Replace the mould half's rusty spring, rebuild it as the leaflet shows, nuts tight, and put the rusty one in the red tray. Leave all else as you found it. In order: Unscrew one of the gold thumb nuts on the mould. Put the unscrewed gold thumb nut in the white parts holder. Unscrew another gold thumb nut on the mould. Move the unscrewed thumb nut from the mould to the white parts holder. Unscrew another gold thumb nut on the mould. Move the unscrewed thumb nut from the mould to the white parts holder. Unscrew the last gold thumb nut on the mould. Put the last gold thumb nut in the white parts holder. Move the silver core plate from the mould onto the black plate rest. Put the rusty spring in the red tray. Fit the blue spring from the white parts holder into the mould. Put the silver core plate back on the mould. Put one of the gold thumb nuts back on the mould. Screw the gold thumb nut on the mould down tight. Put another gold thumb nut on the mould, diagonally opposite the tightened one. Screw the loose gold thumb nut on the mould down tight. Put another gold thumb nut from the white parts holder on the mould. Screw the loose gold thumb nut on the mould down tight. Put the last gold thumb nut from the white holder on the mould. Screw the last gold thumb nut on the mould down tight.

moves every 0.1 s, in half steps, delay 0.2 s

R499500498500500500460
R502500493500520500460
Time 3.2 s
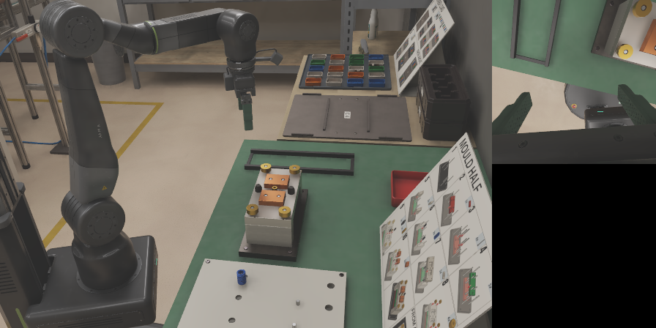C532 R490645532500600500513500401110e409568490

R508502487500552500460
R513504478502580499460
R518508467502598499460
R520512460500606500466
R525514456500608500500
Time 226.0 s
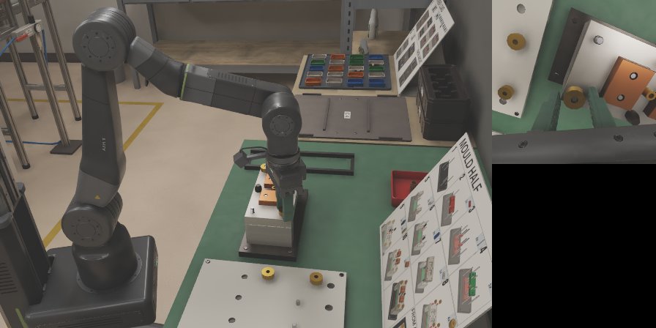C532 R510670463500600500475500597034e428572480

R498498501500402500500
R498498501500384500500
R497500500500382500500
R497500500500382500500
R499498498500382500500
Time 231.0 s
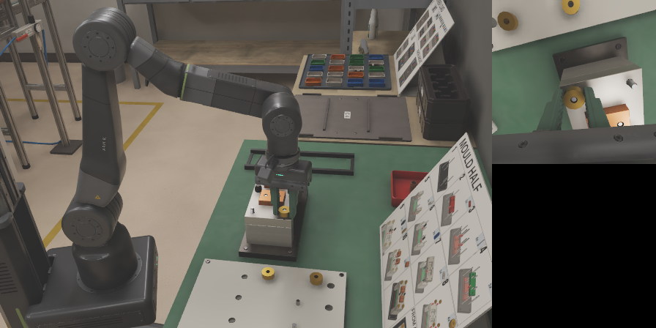C532 R510670463500600500416500554026e428572480

R497498500500610500510
R497498500500568500508
hold
hold
R498498501500500500500
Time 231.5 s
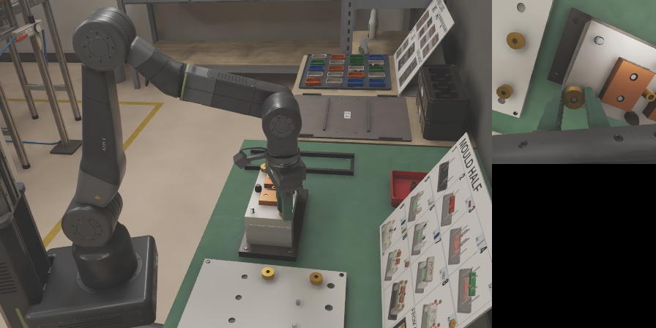C532 R510670463500600500475500597026e428572480

hold
R500500500
hold
hold
hold
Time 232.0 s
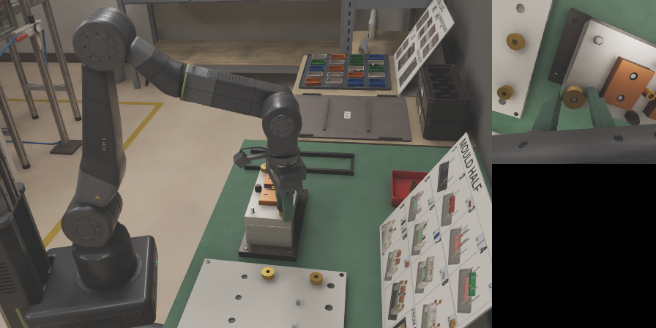C532 R510670463500600500475500597034e428572480

R498498501500452500500
R498498501500402500500
R497500500500384500500
R497500500500382500500
R497498500500382500500
R498498501500382500500
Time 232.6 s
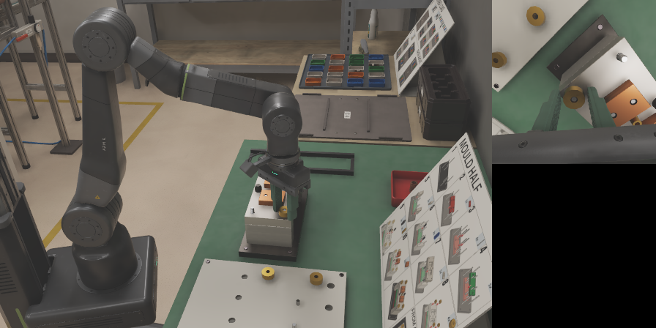C532 R510670463500600500419500559034e428572480

R498498501502382499500
R498500501502382499500
R499500498499382498500
R499498498499382498500
R498498501500382500500
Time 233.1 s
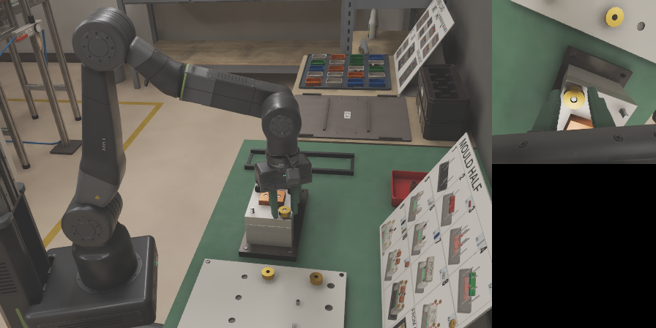C532 R510670463500600501407500464034e427572480

R498498501498382501500
R498500501498382501500
R498500501500382500500
R497498500500382500500
R497498500499384498500
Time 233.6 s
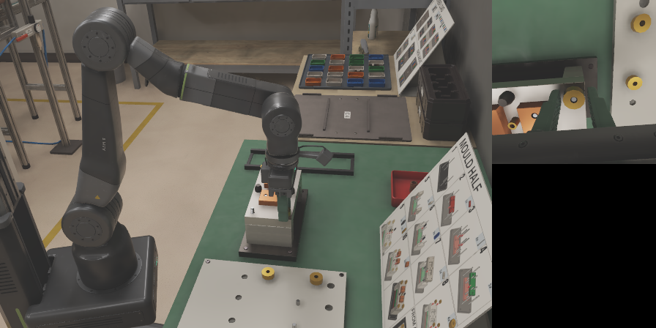C532 R510670463500600500492500400034e428572480

R498498501499384498500
R498500501500382500500
R499500498500382500500
R499500498500382500500
R498498501500382500500
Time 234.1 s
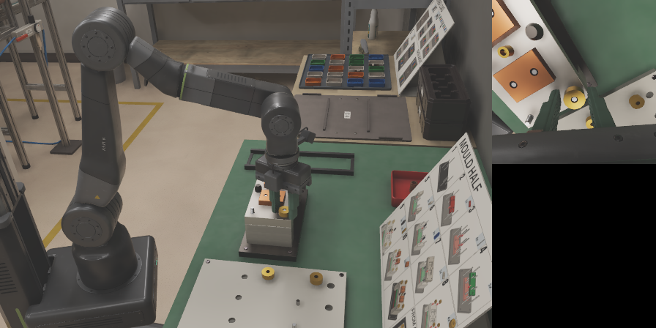C532 R510670463500600500591500458034e428572480

R498498501499390498466
R498498501499432498500
R498498501500476500500
hold
R497500500500508500500
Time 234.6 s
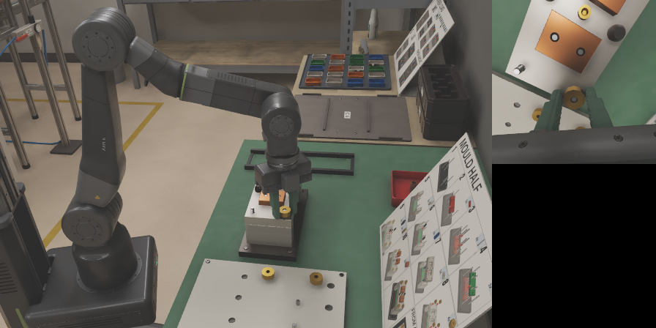C532 R510670463500600500592500540026e427572480

R497500500500550500500
R497500500500594500500
R498500501500614500500
R498500501500618500500
R498500501500618500500
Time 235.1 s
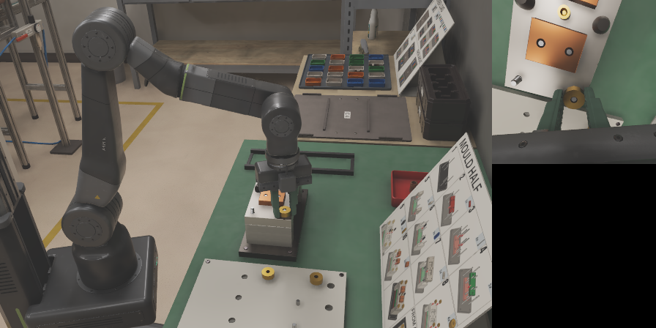C532 R510670463500600500600500496026e427572480

R498500501500618500500
R498500501500618500500
R497500500502618499500
R497500500502618499500
R497500500501618502500
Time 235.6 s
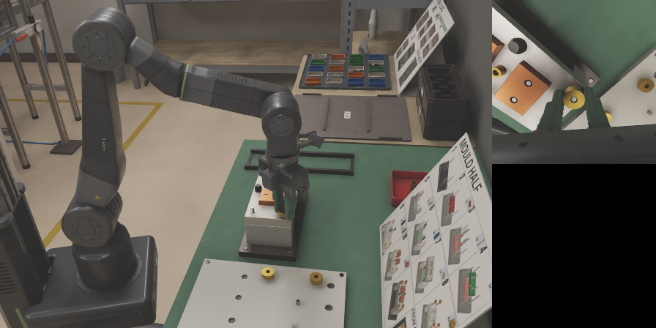C532 R510670463500600500550500414026e428572480

R498500501501618502500
R498500501502618499500
R498498501502618499500
R497498500502618499500
R497498500502618499500
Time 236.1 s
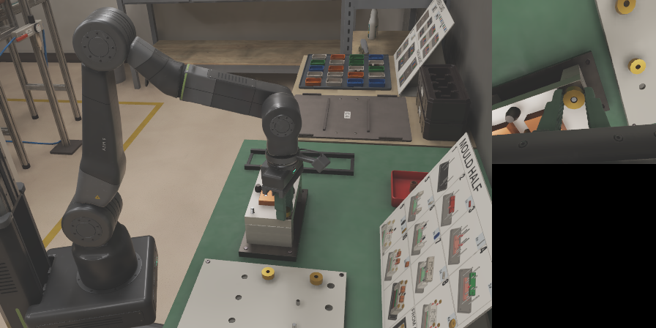C532 R510670463500600500445500417026e428572480

R497498500502618499500
R497498500502618499500
R497498500502618499500
R497498500500620500500
R497498500500620500500
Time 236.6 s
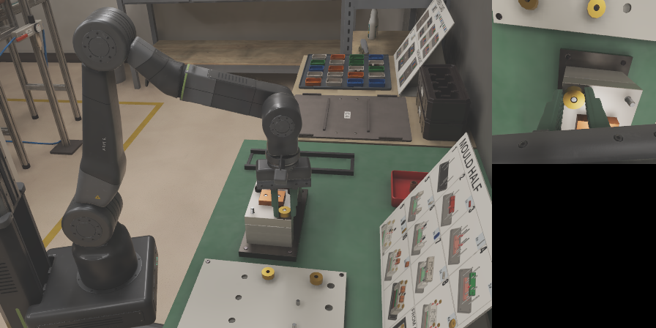C532 R510670463500600500403500523026e428572480

R498500501500620500500
R498500501500614500500
R498498501500572500500
hold
hold
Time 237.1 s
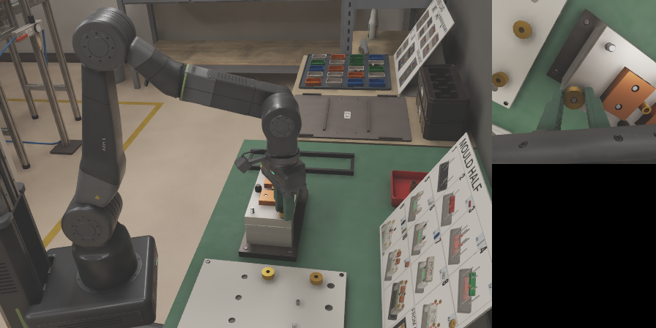C532 R510670463500600500470500596026e428572480

hold
R498498501500504500510
hold
hold
hold
R499500498
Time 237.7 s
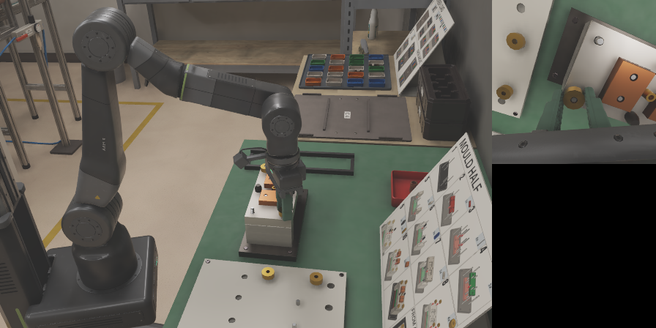C532 R510670463500600500475500597035e428572480

R499500498
R497488500500484500500
R498470501500452500500
R496464491499422498500
R487476472500404500500
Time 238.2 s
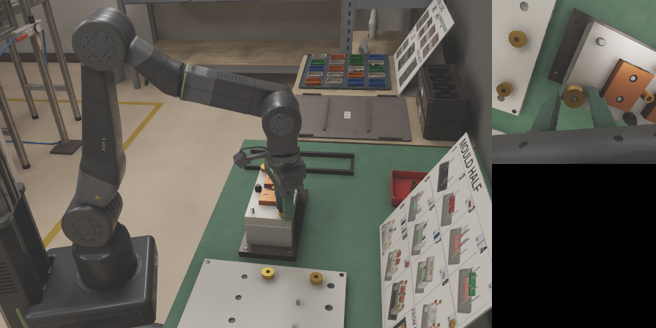C532 R510668463500600500466500594035e427571480

R478492454500396500500
R474506442500392500500
R471516437500390500500
R473526438500390500500
R475534444497390500500
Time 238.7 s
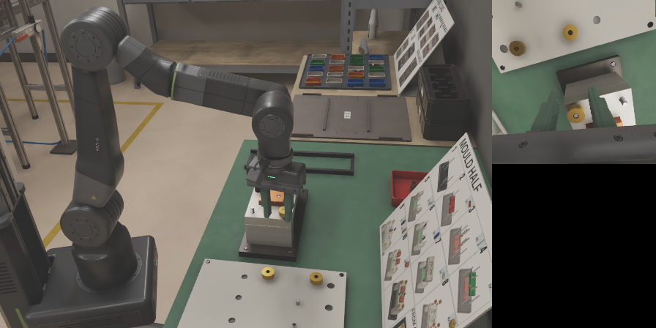C532 R505665452500600500404500529035e424570478

R477544450497390500500
R480548460500390500500
R487548472500390500500
R492540486497398500500
R496530495497412500500
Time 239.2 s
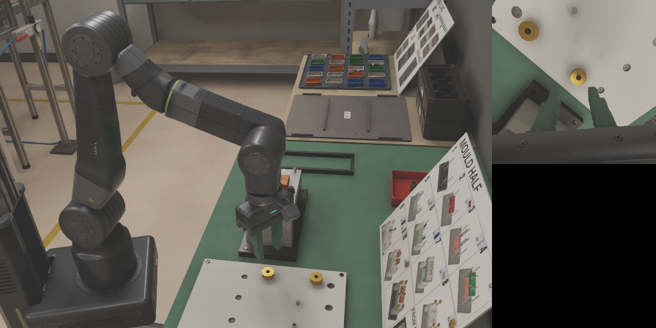C532 R499678438500600501434501425035e427572473

R497518500500438500500
R498508501500472500500
hold
R498498501
R500498500500500500500
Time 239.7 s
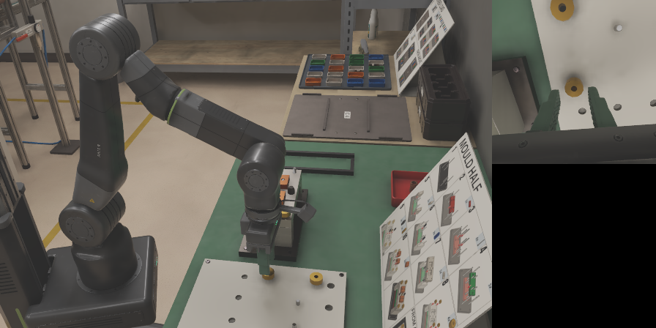C532 R499683437500600500475500403035e430573472

hold
hold
R498518501
R499538498
R500538500
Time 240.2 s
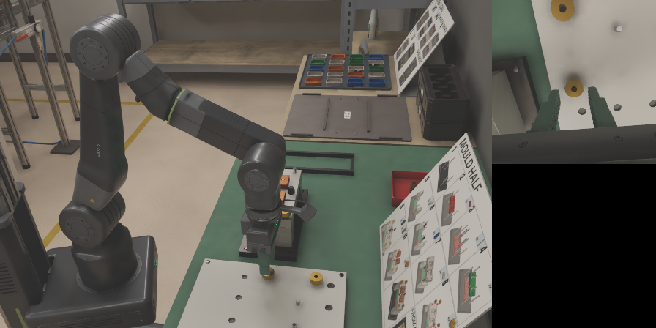C532 R499684437500600500475500403035e431573472

R498526501
hold
R498502501
hold
R498500501500500500465
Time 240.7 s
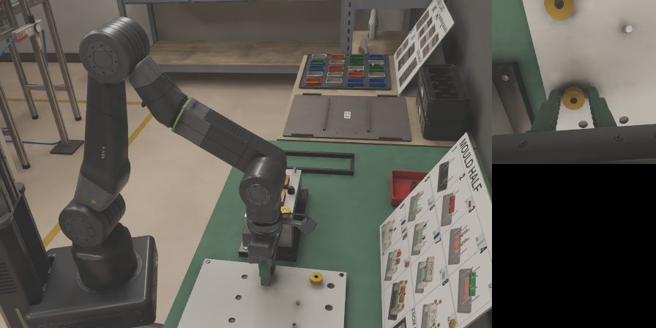C532 R499690437500600500475500403035e434574471

hold
hold
hold
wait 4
R498478501499470498500
R498460501499438498500
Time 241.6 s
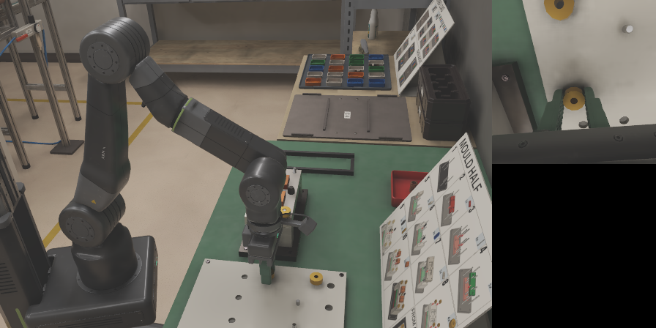C532 R499690437500600500475500403025e434574471

R497454502500418500500
R496458505498406501500
R497454512500400500500
R494450519500400500500
R493452528500400500500
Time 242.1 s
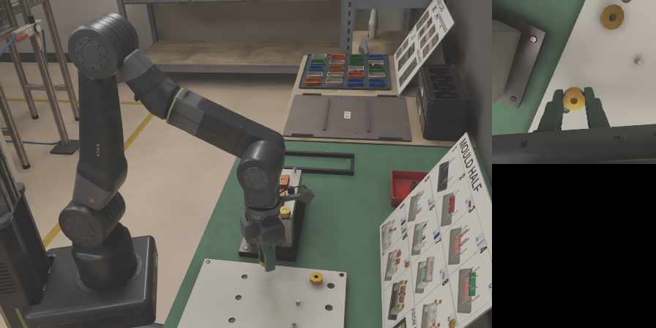C532 R499681438500600500541500409025e429572472

R491458534500398500500
R489462538500398500500
R488466541500400500500
R489470546500400500500
R489474548500400500500
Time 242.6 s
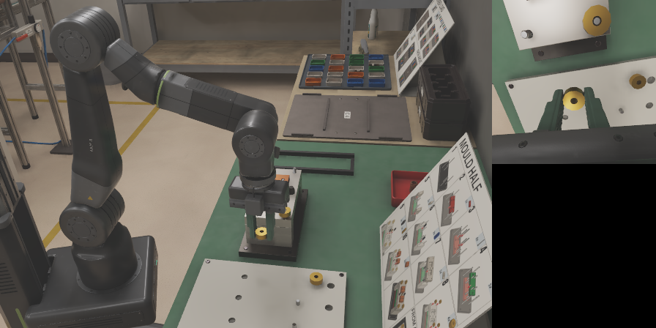C532 R497669446500600500598500481025e420570476

R487478550500400500500
R485482551500400500500
R487488550500400500500
R489494546500402500500
R491502534502412499500
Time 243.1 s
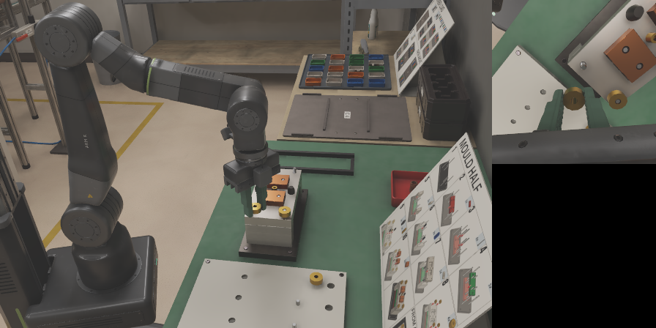C532 R494663460500600499573500569025e411568480

R494508525502428499500
R495512514500458500500
R498514504
hold
R500502500
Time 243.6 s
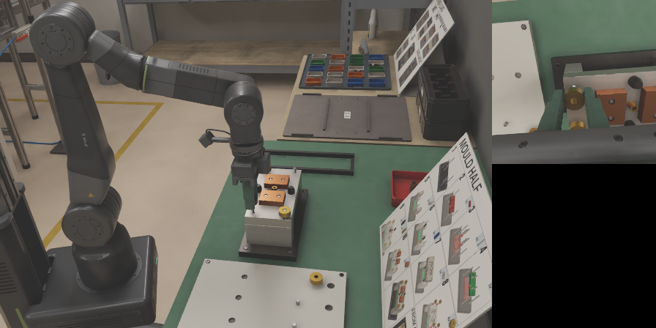C532 R492665467500600500519500598025e409568481

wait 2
R498504501
R498508501
R498516501
R499522498500508500500
R500516500500548500500
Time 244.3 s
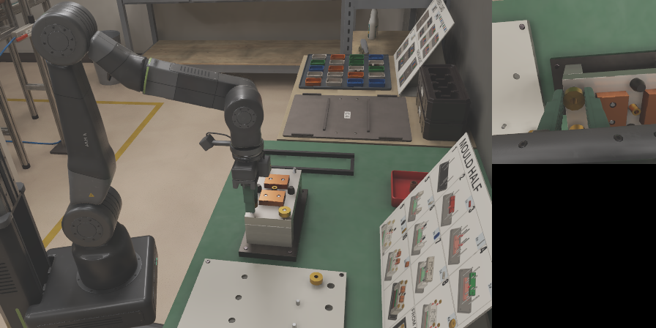C532 R492667467500600500519500598025e410568481

R498504501502594499500
R498502501502614499500
R498502501501618502500
R498502501501620502500
R498502501502620499500
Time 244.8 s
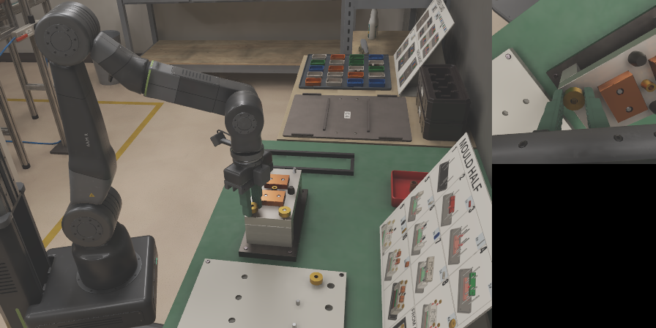C532 R492669467500600500569500572025e411568481

R498502501502620499500
R498502501503620500500
R498502501502620499500
R497502500500620500500
R497502500501620502500
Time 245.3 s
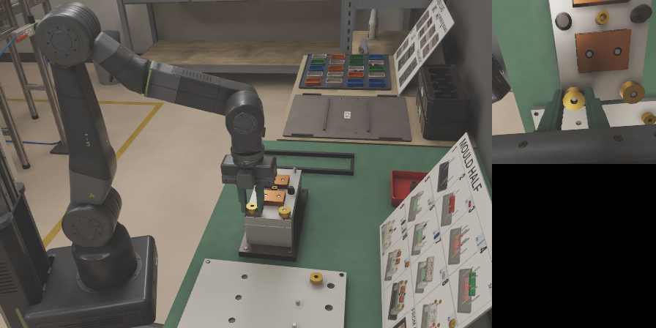C532 R492669467500600500595500469025e411568481

R497502500500620500500
R497502500500620500500
R497502500503620500500
R497502500502620499500
R497502500500618500500
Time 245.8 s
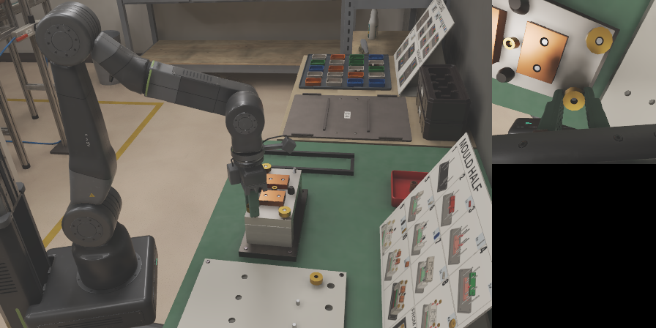C532 R492669467500600500514500401025e411568481

R497502500501618502500
R498502501502620499500
R498502501502620499500
R498502501502620499500
R498502501502620499500
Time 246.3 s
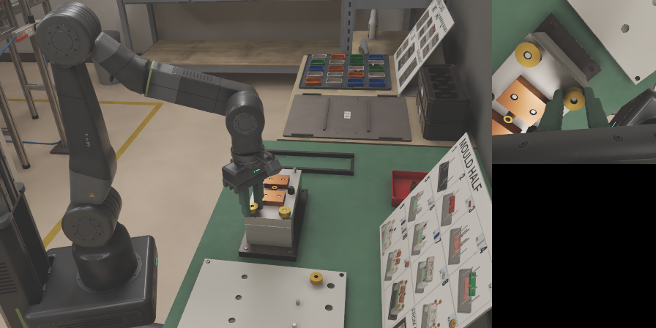C532 R492669467500600500417500444025e411568481

R498500501502620499500
R498500501502620499500
R498500501502620499500
R498500501502618499500
R498498501502610499500
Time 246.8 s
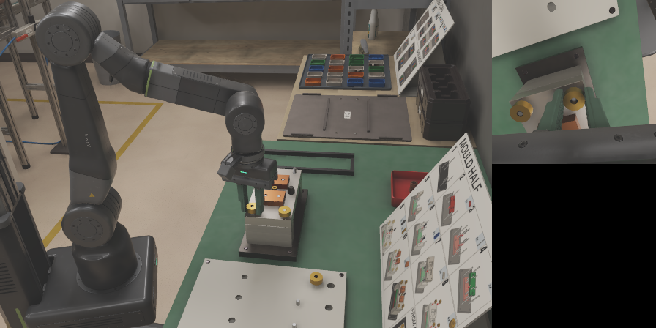C532 R492669467500600500420500560025e411568481

R498498501500568500500
R498498501500524500500
hold
hold
R498498501500500500510
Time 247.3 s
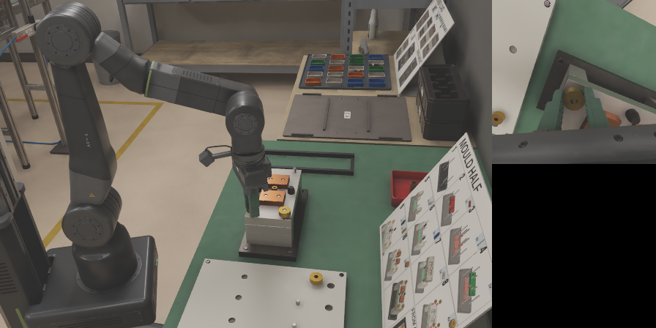C532 R492670467500600500472500596025e411568481

R498498501500500500509
hold
hold
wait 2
R499500498500492500500
R499498498500450500500
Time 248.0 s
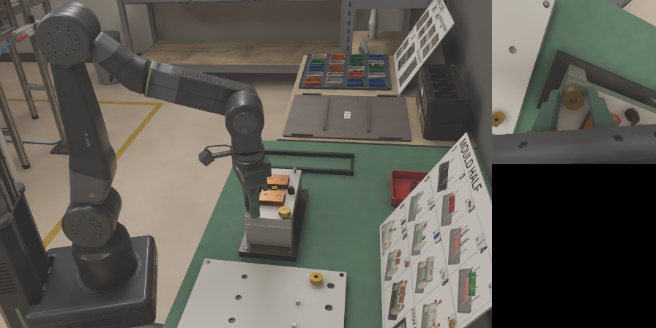C532 R492669467500600500472500596034e411568481

R500498500500406500500
R500498500500386500500
R498498501500384500500
R498498501500384500500
R498500501500382500500
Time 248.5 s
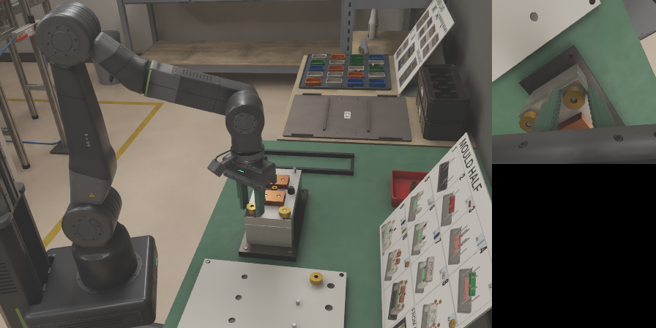C532 R492669467500600500411500546034e411568481

R500500500500382500500
R500500500500382500500
R500500500500382500500
R498500501500382500500
R497498500500382500500
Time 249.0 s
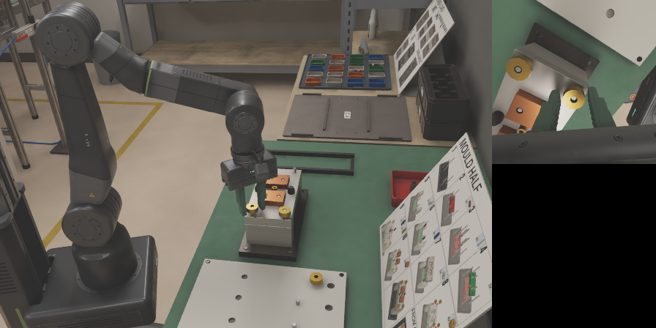C532 R492669467500600500413500450034e411568481

R499498498500382500500
R500500500499382498500
R500500500499382498500
R498498501500382500500
R498500501500382500500
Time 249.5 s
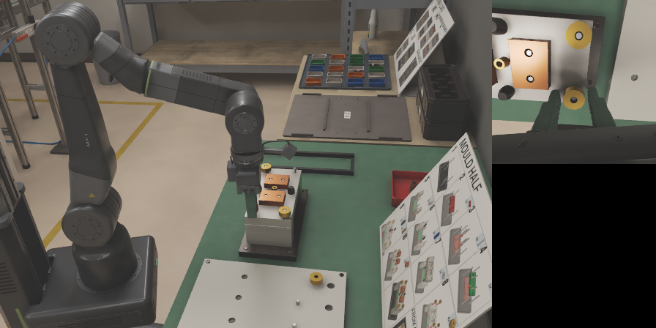C532 R492669467500600500507500400034e411568481

R500500500500382500500
R499500498497384500500
R499500498499384498500
R498498501500382500500
R498498501500382500500
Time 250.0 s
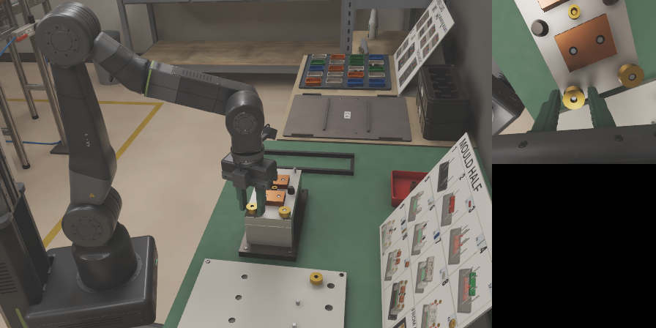C532 R492669467500600500592500461034e411568481

R498500501500382500500
R500500500499382498500
R500500500499390498466
R498498501500432500500
R498498501500476500500
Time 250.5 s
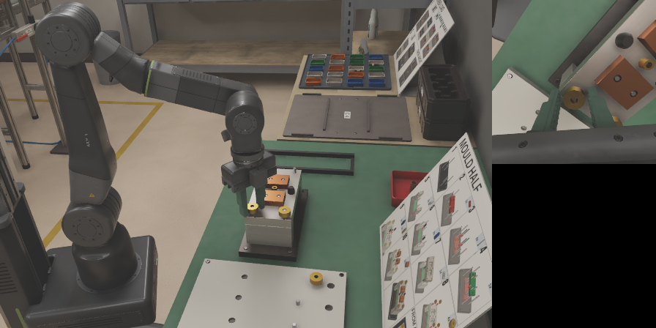C532 R492669467500600500576500565034e411568481

hold
hold
hold
R500500500500508500500
R500500500500550500500
R500500500500594500500
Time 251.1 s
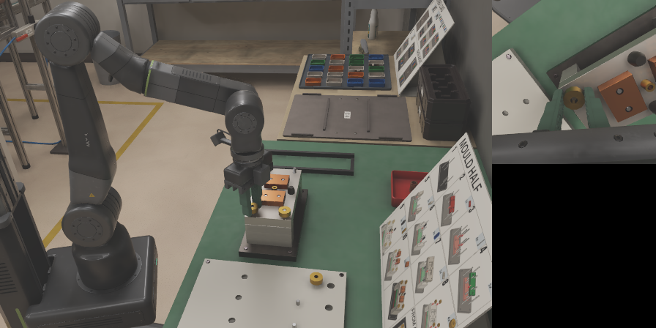C532 R492669467500600500562500579025e411568481

R500500500500614500500
R499500498500616500500
R499500498500618500500
R499500498500618500500
R497500500500618500500
